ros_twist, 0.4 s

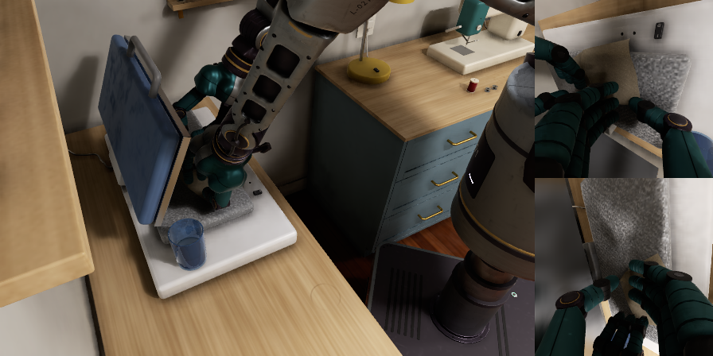R 921 83 940, 49 32 -81, -68 -45 -58, 19, tips 0 -25 231, 37 23 235, 0 23 234, -37 22 235. L 826 211 905, 47 -28 -84, -58 63 -53, 20, tips 0 25 232, 37 -23 235, 0 -23 234, -37 -23 234. Camera 441 861 1625, 23 -69 -69, -95 -31 -1

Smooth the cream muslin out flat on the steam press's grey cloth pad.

right_twist: {linear: {x: 0.070, y: 0.080, z: -0.064}, angular: {x: -0.01, y: 0.03, z: -0.13}}
right_gripper: {position: 0.020}
right_thumb: {thumb_x: 0.000, thumb_y: 0.000, thumb_z: 0.000}
right_index: {index_x: 0.000, index_y: 0.000, index_z: 0.000}
right_middle: {middle_x: 0.000, middle_y: 0.000, middle_z: 0.000}
right_ring: {ring_x: 0.000, ring_y: 0.000, ring_z: 0.000}
left_twist: {linear: {x: 0.001, y: -0.002, z: -0.001}, angular: {x: 0.00, y: 0.00, z: 0.00}}
left_gripper: {position: 0.025}
left_thumb: {thumb_x: 0.000, thumb_y: 0.000, thumb_z: 0.000}
left_index: {index_x: 0.000, index_y: 0.000, index_z: 0.000}
left_middle: {middle_x: 0.000, middle_y: 0.000, middle_z: 0.000}
left_ring: {ring_x: 0.000, ring_y: 0.000, ring_z: 0.000}
